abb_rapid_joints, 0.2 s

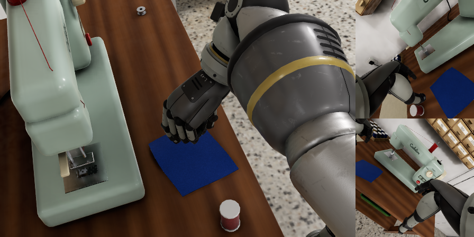R joints 51 123 -34 132 -83 42 -151, 448 -396 1103, 0 0 -100, 100 0 0, 81, tips 13 -10 103, 18 89 104, 3 90 105, -11 90 102, -24 88 86. L joints 107 5 -89 99 55 -99 100, 570 -111 1021, -1 0 -100, -99 -16 1, 26, tips 13 -12 105, 13 -64 105, 5 -37 63, -9 -34 55, -18 -33 50. Torso joints 212. Camera 640 264 1520, -9 -63 -77, -95 28 -12
T_ROB_R: MoveAbsJ [51.1,123.4,-34.3,131.5,-83.4,42.3,-151.2], vmax, fine, tool0;
T_ROB_R: g_MoveTo 80.6;
T_ROB_R: Set_thumb [12.5,-10.3,103.3];
T_ROB_R: Set_index [17.8,89.0,104.3];
T_ROB_R: Set_middle [3.3,89.6,105.3];
T_ROB_R: Set_ring [-10.6,89.9,102.2];
T_ROB_R: Set_little [-23.7,87.8,85.8];
T_ROB_L: MoveAbsJ [107.0,5.0,-88.8,99.4,54.9,-99.1,100.2], vmax, fine, tool0;
T_ROB_L: g_MoveTo 25.7;
T_ROB_L: Set_thumb [12.8,-12.2,104.5];
T_ROB_L: Set_index [13.1,-64.3,105.2];
T_ROB_L: Set_middle [4.8,-36.8,62.6];
T_ROB_L: Set_ring [-8.5,-34.0,55.3];
T_ROB_L: Set_little [-18.1,-32.7,50.4];
Set_torso [211.7];

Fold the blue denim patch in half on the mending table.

T_ROB_R: MoveAbsJ [51.0,123.3,-34.3,131.5,-83.5,42.2,-151.2], vmax, fine, tool0;
T_ROB_L: MoveAbsJ [103.4,-0.8,-92.2,94.5,51.1,-98.0,104.1], vmax, fine, tool0;
T_ROB_L: g_MoveTo 21.7;
T_ROB_L: Set_thumb [12.8,-16.2,104.5];
T_ROB_L: Set_index [13.1,-63.4,105.3];
T_ROB_L: Set_middle [4.8,-36.2,63.0];
T_ROB_L: Set_ring [-8.6,-34.0,55.1];
T_ROB_L: Set_little [-17.9,-32.3,50.4];
